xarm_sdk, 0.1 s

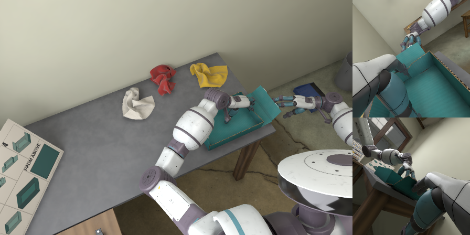R 675 -354 730, 27 71 -65, 23 61 76, 119, tips 21 -14 152, 29 129 154, 6 130 155. L 699 -132 767, 2 -13 -99, -16 98 -13, 119, tips 22 17 150, 28 -128 154, 6 -134 152. Base. Camera 47 354 2007, 51 -12 -85, -29 -96 -4
right.set_servo_cartesian([675.4, -354.4, 729.7, 130.7, -0.1, 159.3])
right.set_gripper_position(850)
right.move_thumb(21.5, -14.0, 151.7)
right.move_index(29.4, 128.7, 153.8)
right.move_middle(5.9, 130.3, 154.8)
left.set_servo_cartesian([699.1, -132.5, 767.1, -172.5, -0.3, -170.6])
left.set_gripper_position(850)
left.move_thumb(22.0, 17.4, 150.0)
left.move_index(28.5, -127.6, 154.1)
left.move_middle(5.8, -133.8, 152.4)
base.move(0.0, 0.0, 0.0)

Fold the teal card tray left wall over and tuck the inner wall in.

right.set_servo_cartesian([680.7, -349.5, 742.4, 131.7, 0.0, 162.3])
right.move_thumb(21.5, -13.2, 152.4)
right.move_index(30.4, 130.0, 153.7)
right.move_middle(6.0, 130.4, 154.7)
left.set_servo_cartesian([698.6, -131.9, 761.2, -170.9, -0.2, -171.0])
left.move_thumb(21.8, 17.4, 150.1)
left.move_index(29.4, -133.2, 151.8)
left.move_middle(5.8, -133.3, 152.2)
